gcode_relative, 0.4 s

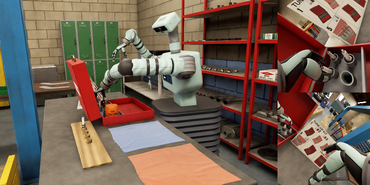R 348 -440 336, 0 0 -100, 100 0 0, 81, tips 13 -10 103, 18 89 104, 3 90 105. L 529 -115 73, -1 -6 -100, -89 45 -2, 32, tips 13 -17 104, 18 -61 106, 4 -62 105. Base. Camera 518 1314 448, -17 -96 -22, -98 18 -3

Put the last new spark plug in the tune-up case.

T2 G91 G1 X0.9 Y-0.3 Z18.8 A0.0 B0.0 C0.0 S32.2
